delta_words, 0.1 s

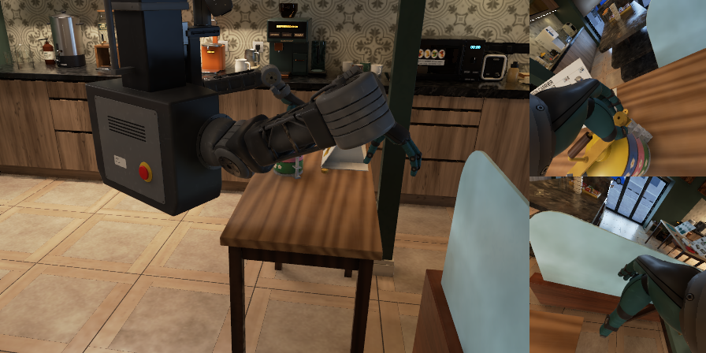R 315 385 1034, 5 99 14, 90 1 -43, 96, tips 15 -12 123, 21 106 124, 4 106 125, -13 107 122. L 125 459 1604, -1 100 0, -99 -1 -13, 31, tips 16 -24 124, 24 -69 125, 6 -70 125, -10 -42 56. Base. Camera 1438, 0 38 93, 100 0 0

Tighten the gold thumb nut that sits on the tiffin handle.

R right 0 tipaway 0 L right 1 down 1 near 1 ccw 24 open 1t500500500i500499500m500499500r500501504 B500500500
